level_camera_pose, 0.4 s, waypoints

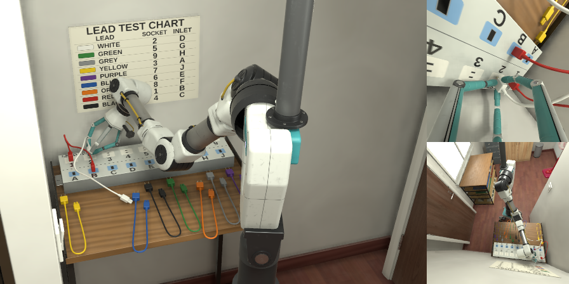R -391 1223 1748, -58 81 -6, -78 -58 -26, 16, tips 0 -8 195, 15 7 197, -17 8 198. Base. Camera 2116, 2 56 83, 100 -3 0
R402806687442581494422442474016t500500500i500500500m500500500 B500500500

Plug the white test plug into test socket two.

R402807687442581494422443474001t501500501i473496491m526494491
